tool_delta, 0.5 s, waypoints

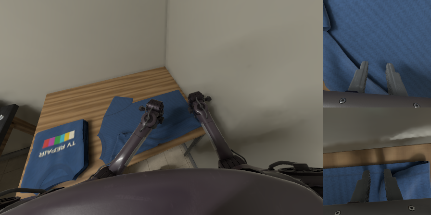R 238 658 414, 24 97 10, 36 1 -93, 22. L -34 634 319, -2 100 4, 45 -3 89, 29. Base. Head -5 54. Camera 691, 0 81 58, 100 0 0

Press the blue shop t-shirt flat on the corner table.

R500500501500500501500 L457486531503496512494 B500500500
